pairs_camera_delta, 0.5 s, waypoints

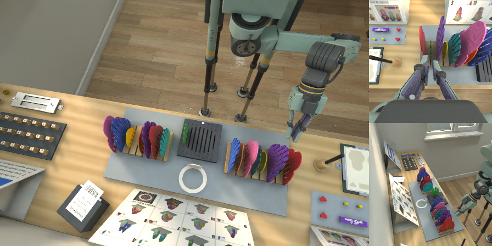R 346 35 694, -7 84 54, -98 -17 13, 9. Camera 1650, -6 -38 -92

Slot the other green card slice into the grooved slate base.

position x=-3 y=+45 z=+30 grip=+1
